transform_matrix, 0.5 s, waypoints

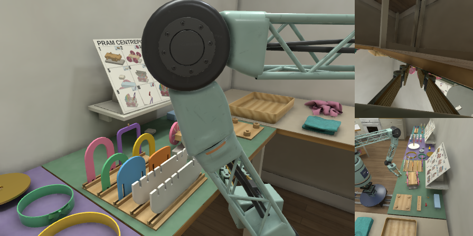R 594 41 17, 70 -71 -2, 71 70 0, 30. Base. Camera 302 731 462, 57 -75 -34, -80 -60 0
matrix: -0.016 0.712 0.702 0.594 0.016 0.702 -0.712 0.041 -1.000 0.000 -0.023 0.017; gripper: 0.030
base: 0.000 0.000 0.000

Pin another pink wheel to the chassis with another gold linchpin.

matrix: -0.017 0.705 0.709 0.595 0.017 0.709 -0.705 0.040 -1.000 0.000 -0.024 0.016; gripper: 0.000
